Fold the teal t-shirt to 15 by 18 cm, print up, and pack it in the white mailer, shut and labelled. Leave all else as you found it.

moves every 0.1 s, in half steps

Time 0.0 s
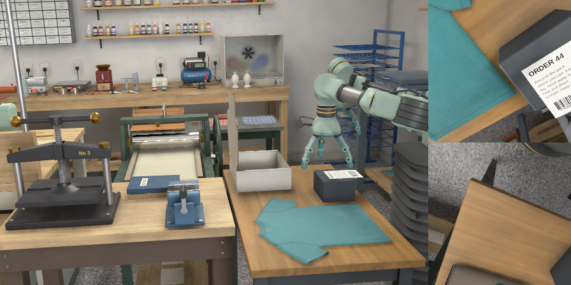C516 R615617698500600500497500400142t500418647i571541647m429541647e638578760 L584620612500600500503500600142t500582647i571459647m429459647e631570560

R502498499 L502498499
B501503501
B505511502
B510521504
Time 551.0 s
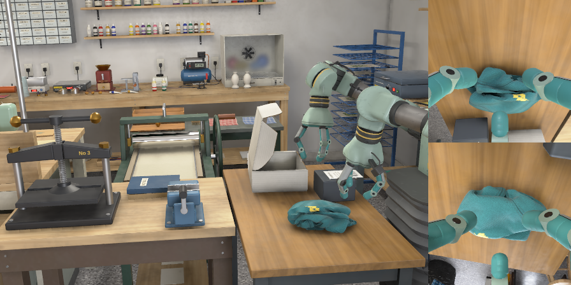C516 R574610599491598481594502466049t500467647i528516647m472516647e602559674 L583612528490597524417505444050t500533647i528484647m471484647e630566458

R558474568491518490500
R545482553493514492500
R534486538496510495500
R519490521
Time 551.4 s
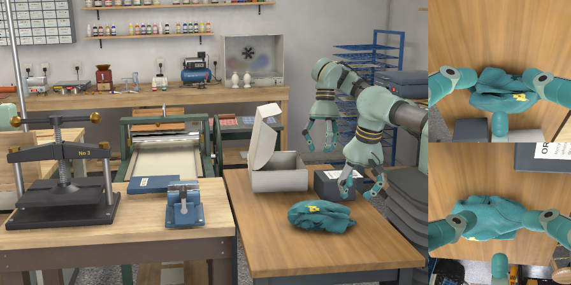C516 R581607608493597478591496458049t500467647i528516647m472516647e609561686 L583612528490597524417505444050t500533647i528484647m471484647e630566458

hold
R505496503
R502498501
hold
Rt500502500i498499500m502499500
R505500496t500505500i495497500m505497500
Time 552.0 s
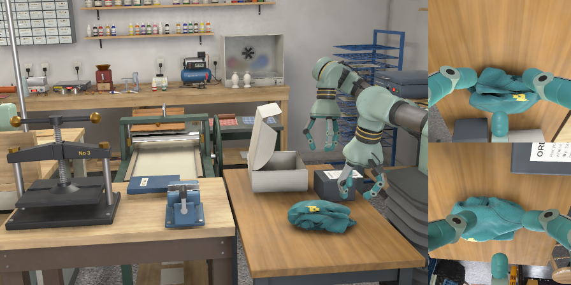C516 R582607609494597478591496458048t500468647i528516647m472516647e610561687 L583612528490597524417505444050t500533647i528484647m471484647e630566458

R507504489502496499500t500505500
R514514477504490501500t500505500i495497500m505497500
R521522465506484500500t500505499i493496498m507496498
R527530452508480500500t500501500i499499500m501499500
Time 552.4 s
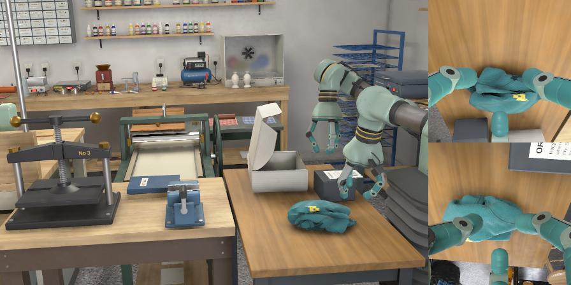C516 R583609606495598480592497462034t500474647i521512646m479512647e608560684 L583612528490597524417505444050t500533647i528484647m471484647e630566458

R531536443511476501500t500501500e464492444
R533542436511474501500
R535548435511472501500m499500500
R533550436511472501500
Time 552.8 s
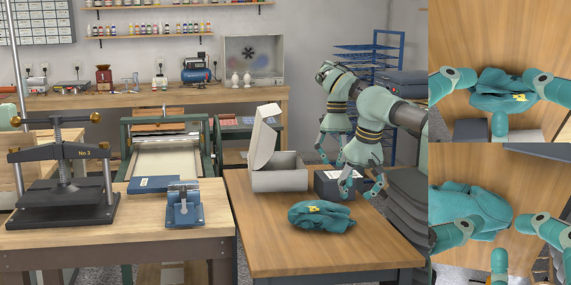C516 R589616595497599485597499476034t500475647i522512647m478512647e601559673 L583612528490597524417505444050t500533647i528484647m471484647e630566458

R530552441511472501500
R527550450508476500500
R521550460506482500500
R516548470506486500500
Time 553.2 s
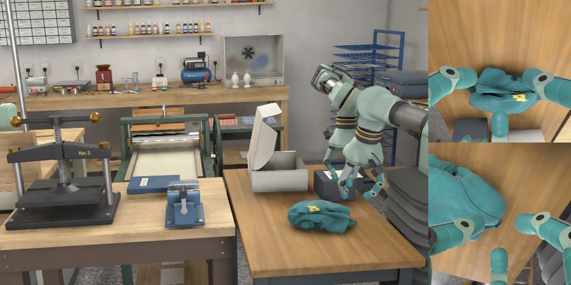C516 R593625586499600491600501491034t500475647i522512647m478512647e595561662 L583612528490597524417505444050t500533647i528484647m471484647e630566458

R510550478506490500500
R507552483506492498500
R505556488504496499500
R505558490504496499500
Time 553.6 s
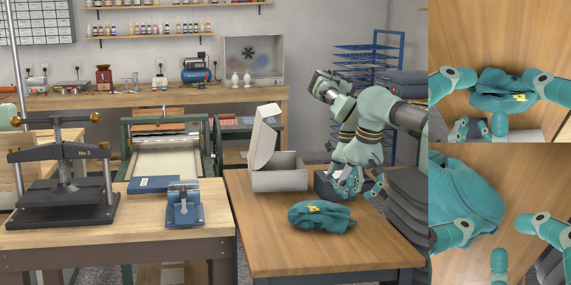C516 R594635582500600494600500496034t500475647i522512647m478512647e591565655 L583612528490597524417505444050t500533647i528484647m471484647e630566458

R506558492504496499500
R504554493504496499500
R504550493
R503538495502498501500
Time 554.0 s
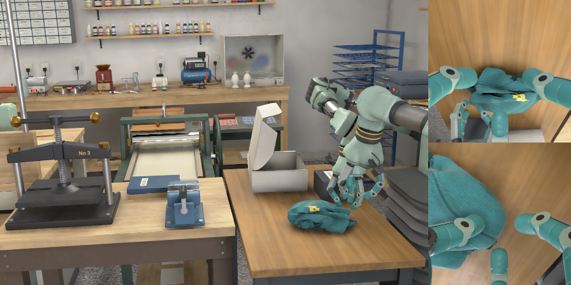C516 R595645581500600497600499498034t500475647i522512647m478512647e588571651 L583612528490597524417505444050t500533647i528484647m471484647e630566458

R503528497502498501500
R502514499
hold
hold
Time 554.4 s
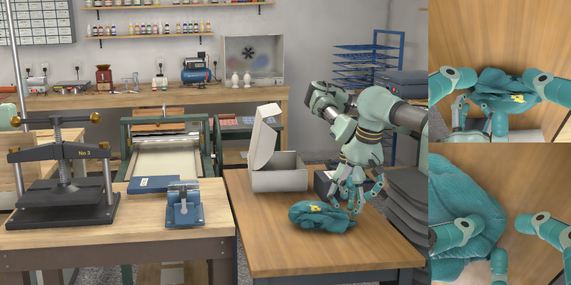C516 R595649580500600498600500499034t500475647i522512647m478512647e587573649 L583612528490597524417505444050t500533647i528484647m471484647e630566458

R502498501
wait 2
R502500501
R502502501
R502504501
R501506502
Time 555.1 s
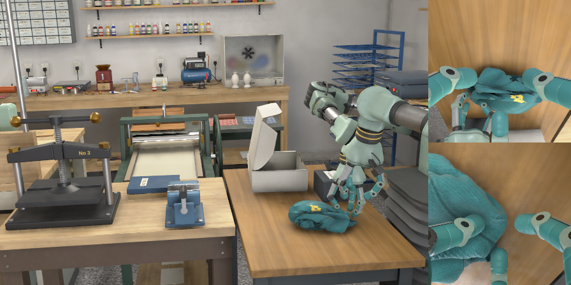C516 R595649580500600498600500499034t500475647i522512647m478512647e587574649 L583612528490597524417505444050t500533647i528484647m471484647e630566458

R501506502
R502506501
R503504503
R503504503
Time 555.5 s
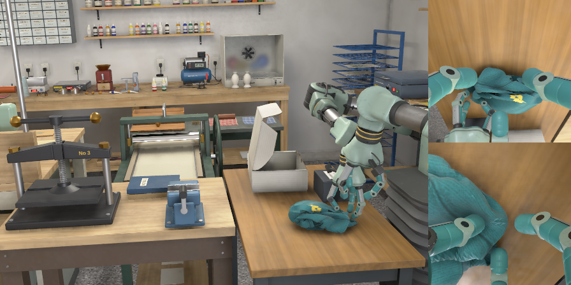C516 R595651580500600498600500499034t500475647i522512647m478512647e587575649 L583612528490597524417505444050t500533647i528484647m471484647e630566458

R503504503
R502506501
R501506502
R500506500t500501500i498499500m502500500
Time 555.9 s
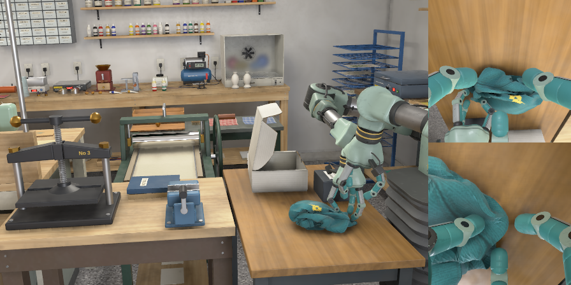C516 R595652580500600498600500499034t500475646i522512647m478512647e587575649 L583612528490597524417505444050t500533647i528484647m471484647e630566458

Rt500505498i493496497m507497497
R501504502t500511496i485491493m515492493
R501502502t500516493i480489489m520488489
Rt500511496i486492493m514492493
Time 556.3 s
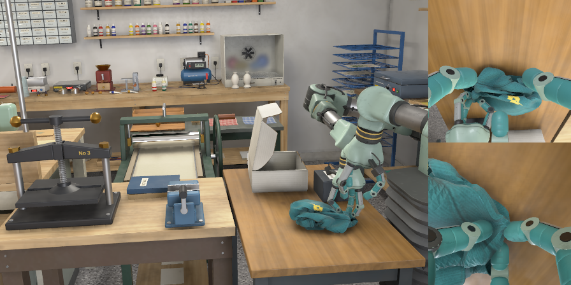C516 R595653580500600498600500499006t500486642i508505641m492505640e586576649 L583612528490597524417505444050t500533647i528484647m471484647e630566458

R501500502t500503500i496498500m503498500
R502502501t500499502i501501502m499501502
R502504501t500498502i502502503m498502503
R502504501t500497502i503503503m497502503
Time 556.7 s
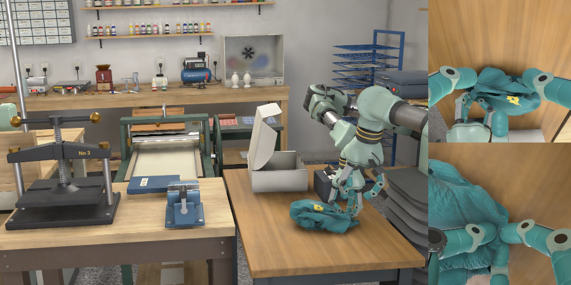C516 R595653580500600498600500499006t500488643i509505643m490506643e586576649 L583612528490597524417505444050t500533647i528484647m471484647e630566458

R502504501i504503503m496502503
Rt500496503
R502504501i503501501
Ri502501501m498501501
Rt500495503i502501501m497501501
R501504502t500493503i503502501m496502501
Rt500491503i505503501m494503501
Rm495503501
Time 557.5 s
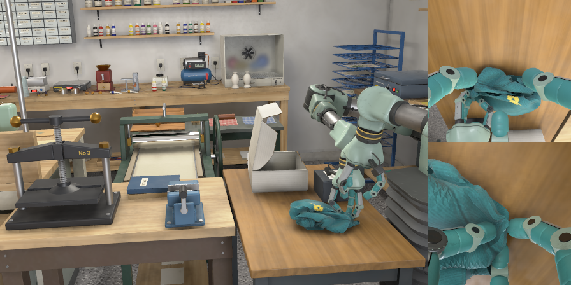C516 R595653580500600498600500499015t500487643i515509646m486508645e586576649 L583612528490597524417505444050t500533647i528484647m471484647e630566458

R501502502t500490504m495503502
Rt500492504i500500501m498501501
R501504502t500497502i495497498m503498499
R499504502t500504499i488493494m511494495
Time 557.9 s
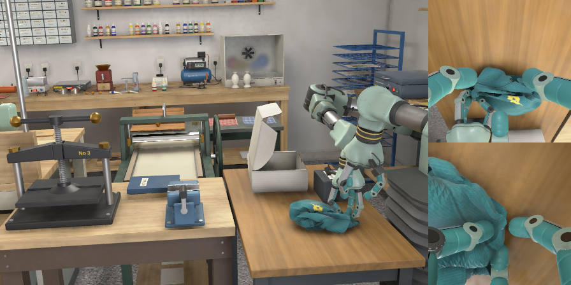C516 R594653580500600498600500499016t500486644i515508646m485508645e586576649 L583612528490597524417505444050t500533647i528484647m471484647e630566458

Rt500508497i484491491m515491492
hold
Rt500510496i487493492m513493492
R502502501i487493492
Rt500515492i480489486m520489486
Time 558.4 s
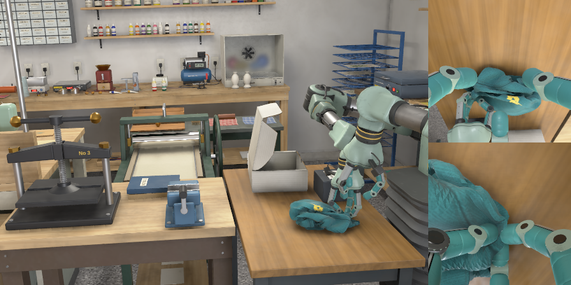C516 R594653580500600498600500499002t500491643i507504642m492504642e586576649 L583612528490597524417505444050t500533647i528484647m471484647e630566458

R499502502t500516490i479488484m521488484
R499504502
Rt500516490i478487483
R498502501m522488484
hold
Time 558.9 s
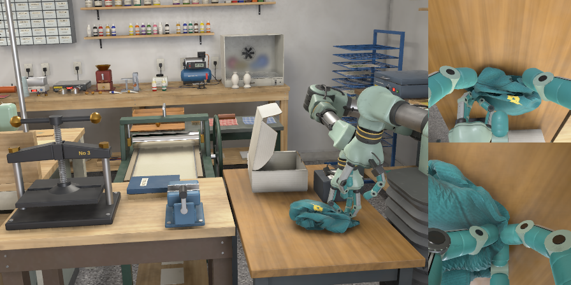C516 R594653580500600498600500499001t500491642i507504642m492504642e586576649 L583612528490597524417505444050t500533647i528484647m471484647e630566458

R499504502
R501504502
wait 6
R501498504 L502500508t500495500i496502500m504502500
R502492506 L504502513498504501500
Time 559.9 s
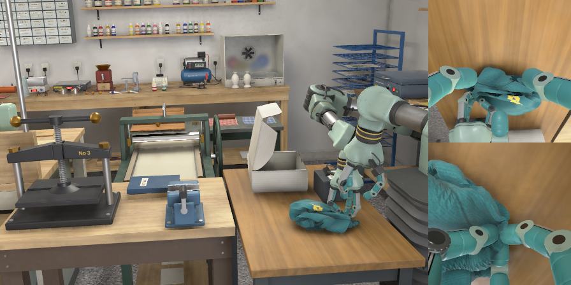C516 R593653580500600498600500499001t500491642i507504642m493504642e586576649 L583612528490597524417505444048t500532647i528484647m472484647e630566458

R500484508498500499500 L507508523498508501500t500495500i496502500m504502500
R502476512 L510514533496512499500t500496500i496502500m504502500
R502472514t500517490m522488483 L515520543494514500500t500494498i492504497m508504497
R503472516498498499500 L516524552492516500500t500498500i498501500m502501500
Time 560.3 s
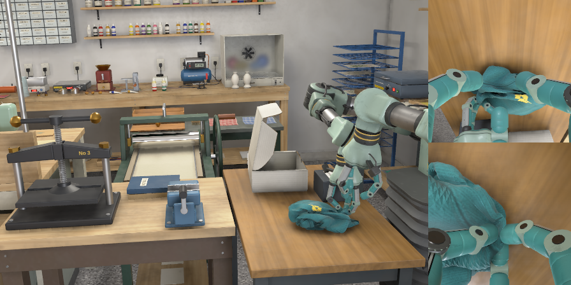C516 R593650581500600497600500499001t500491643i507504642m493504642e587575651 L584615532492597523414505449034t500525646i522487646m478487646e627565461

R504474520498500499500 L517528557492518500500t500493498i491505497m509505497
R503476524496502499500 L518530559492520500500t500502501i502499501m498499501
R504478532496506499500 L519532561491520498500m498499501
R501480537496506499500 L517530562492520500500t500504501
